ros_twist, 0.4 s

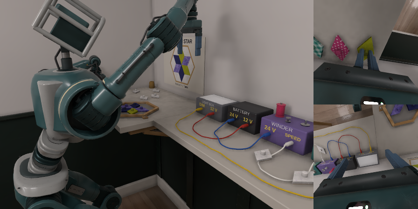R 488 -110 298, 0 0 -100, 0 100 0, 110. L 259 536 23, 1 14 -99, -100 6 0, 12. Base. Camera -94 -894 373, 46 84 -29, 87 -49 -3

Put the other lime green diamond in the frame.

right_twist: {linear: {x: 0.000, y: 0.000, z: 0.000}, angular: {x: 0.00, y: 0.00, z: 0.00}}
right_gripper: {position: 0.110}
left_twist: {linear: {x: 0.017, y: -0.056, z: 0.083}, angular: {x: 0.00, y: 0.00, z: -0.22}}
left_gripper: {position: 0.009}
cmd_vel: {linear: {x: 0.000, y: 0.000}, angular: {z: 0.000}}
